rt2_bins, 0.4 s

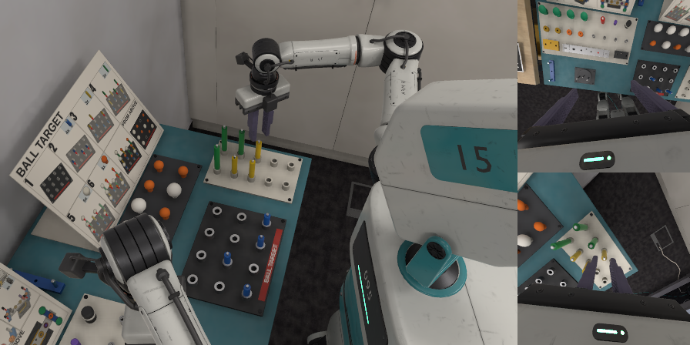R 285 -552 976, 0 1 -100, -88 -48 0, 29. L 470 59 1216, 0 0 -100, 0 -100 0, 128. Camera 374 313 1949, -7 -60 -80, -100 4 6

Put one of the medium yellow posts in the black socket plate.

0 127 126 120 128 128 128 196 128 128 128 128 128 128 0
